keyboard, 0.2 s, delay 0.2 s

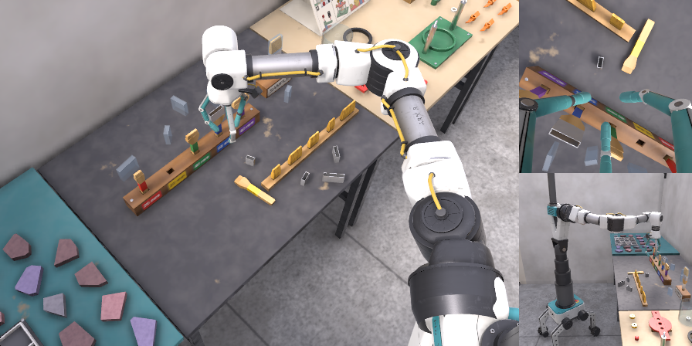R -82 1030 789, 0 100 -1, -68 0 -73, 48, tips 0 -31 200, 26 15 199, -26 15 199. Base. Camera 1188, 0 84 54, 100 0 0

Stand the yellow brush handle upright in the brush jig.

> d6 f12 s10 q13 x1
